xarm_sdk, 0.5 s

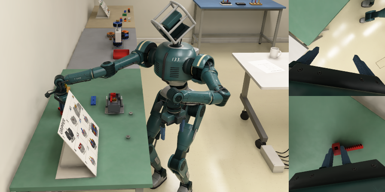R 594 -457 35, 0 0 -100, -17 -99 0, 23. L 551 324 173, 0 0 -100, -96 28 0, 110. Base. Camera 1655 977 1046, -71 -53 -46, -60 80 1
right.set_servo_cartesian([593.5, -456.9, 35.4, -179.9, 0.1, -9.7])
right.set_gripper_position(177)
left.set_servo_cartesian([550.8, 324.2, 173.0, 180.0, -0.2, -106.1])
left.set_gripper_position(850)
base.move(0.0, 0.0, 0.0)

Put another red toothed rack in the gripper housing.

right.set_servo_cartesian([598.5, -451.6, 154.2, -198.2, 2.9, 3.0])
right.set_gripper_position(75)
left.set_servo_cartesian([550.4, 324.5, 173.2, 180.0, -0.2, -106.1])
base.move(0.1, -0.1, 0.0)
